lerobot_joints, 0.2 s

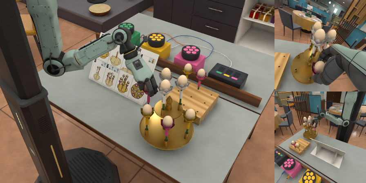R joints 45 -9 130 -28 -92 60, 312 -342 269, 21 -8 -97, -32 -95 0, 51, tips 19 20 149, 31 91 150, 8 89 149, -14 51 67. Torso joints 837. Base. Camera -371 -978 1060, 52 54 -66, 72 -69 0
{"j1.pos": 44.5, "j2.pos": -8.6, "j3.pos": 129.8, "j4.pos": -27.8, "j5.pos": -92.1, "j6.pos": 60.1, "grip.pos": 44, "thumb_x.pos": 19.3, "thumb_y.pos": 20.1, "thumb_z.pos": 148.7, "index_x.pos": 30.6, "index_y.pos": 91.1, "index_z.pos": 150.1, "middle_x.pos": 8.0, "middle_y.pos": 88.9, "middle_z.pos": 149.5, "ring_x.pos": -14.3, "ring_y.pos": 51.3, "ring_z.pos": 67.4, "t1.pos": 837.1, "forward.pos": 0.0, "left.pos": 0.0, "turn_left.pos": 0.0}

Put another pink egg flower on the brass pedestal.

{"j1.pos": 44.5, "j2.pos": -8.7, "j3.pos": 129.9, "j4.pos": -27.9, "j5.pos": -92.2, "j6.pos": 60.1, "grip.pos": 31, "thumb_x.pos": 20.6, "thumb_y.pos": 35.7, "thumb_z.pos": 146.6, "index_x.pos": 29.9, "index_y.pos": 82.9, "index_z.pos": 148.8, "middle_x.pos": 8.0, "middle_y.pos": 81.9, "middle_z.pos": 147.7, "ring_x.pos": -14.3, "ring_y.pos": 51.3, "ring_z.pos": 67.3, "t1.pos": 837.1, "forward.pos": 0.0, "left.pos": 0.0, "turn_left.pos": 0.0}
